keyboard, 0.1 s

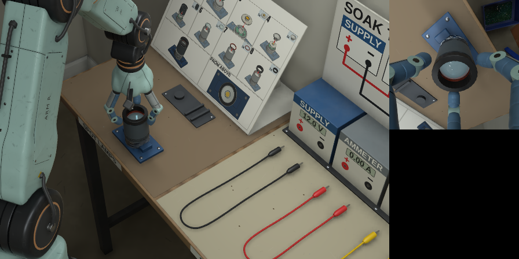R -132 1068 1037, 0 100 0, -86 0 51, 66, tips 0 -41 146, 35 20 146, -35 20 146. Base. Camera 1169, 0 73 68, 100 0 0

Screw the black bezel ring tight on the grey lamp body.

> a1 q10
